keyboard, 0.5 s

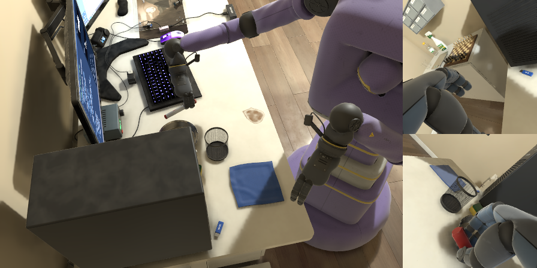R -118 995 836, -2 99 -11, 22 -11 -97, 12, tips 17 26 106, 26 54 106, 7 54 106. L 211 829 412, 0 100 0, 57 0 82, 83, tips 17 11 104, 26 -92 107, 7 -92 107. Camera 1095, -6 82 57, 100 7 0

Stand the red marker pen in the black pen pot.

R> d24 r45 s35 k2 e13 l17 x12
